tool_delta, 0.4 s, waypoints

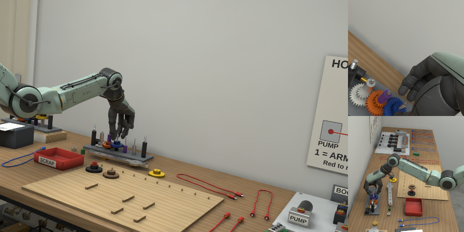R -185 360 1534, 0 100 1, 40 -1 92, 30, tips 19 32 149, 31 80 150, 8 81 150, -13 48 80. Base. Camera 439, 2 17 99, 99 -12 0

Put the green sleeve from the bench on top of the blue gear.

R525468461500500500499t500500500i500501500m500500500r500500500 B500500500
